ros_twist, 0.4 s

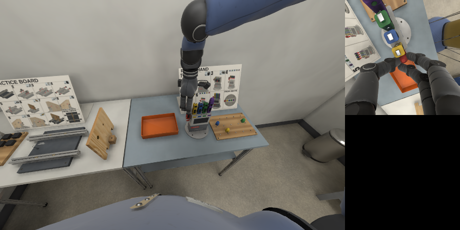R 552 -34 193, -4 -4 -100, -97 24 3, 0, tips 0 -15 175, 15 18 177, -15 -2 173. Base. Camera 133 4 613, 66 6 -75, 9 -100 0

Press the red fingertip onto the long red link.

twist: {linear: {x: -0.002, y: 0.000, z: -0.008}, angular: {x: -0.02, y: -0.02, z: 0.00}}
gripper: {position: 0.000}
thumb: {thumb_x: 0.000, thumb_y: 0.000, thumb_z: 0.000}
index: {index_x: 0.000, index_y: 0.000, index_z: 0.000}
middle: {middle_x: 0.000, middle_y: 0.000, middle_z: 0.000}
cmd_vel: {linear: {x: 0.000, y: 0.000}, angular: {z: 0.000}}
